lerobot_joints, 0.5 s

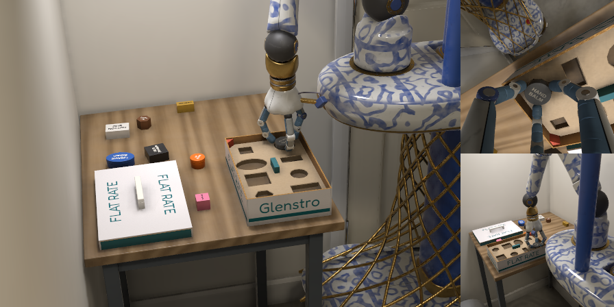R joints -8 33 18 135 -36 21 28, 336 112 67, -5 -7 -100, 86 50 -8, 45, tips 0 -29 147, 26 15 146, -28 16 146. Torso joints 594. Base. Camera 716 1692 959, -13 -86 -50, -98 18 -5
{"j1.pos": -7.7, "j2.pos": 32.6, "j3.pos": 18.3, "j4.pos": 135.4, "j5.pos": -36.4, "j6.pos": 21.5, "j7.pos": 28.5, "grip.pos": 32, "thumb_x.pos": 0.0, "thumb_y.pos": -29.0, "thumb_z.pos": 146.8, "index_x.pos": 26.2, "index_y.pos": 15.5, "index_z.pos": 145.6, "middle_x.pos": -28.3, "middle_y.pos": 16.1, "middle_z.pos": 146.3, "t1.pos": 594.1, "forward.pos": 0.0, "left.pos": 0.0, "turn_left.pos": 0.0}

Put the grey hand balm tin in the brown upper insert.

{"j1.pos": -5.1, "j2.pos": 29.7, "j3.pos": 21.3, "j4.pos": 135.7, "j5.pos": -33.7, "j6.pos": 24.3, "j7.pos": 25.9, "grip.pos": 35, "thumb_x.pos": 0.0, "thumb_y.pos": -32.3, "thumb_z.pos": 146.8, "index_x.pos": 29.2, "index_y.pos": 16.8, "index_z.pos": 146.2, "middle_x.pos": -27.9, "middle_y.pos": 16.5, "middle_z.pos": 146.3, "t1.pos": 594.2, "forward.pos": 0.0, "left.pos": 0.0, "turn_left.pos": 0.0}
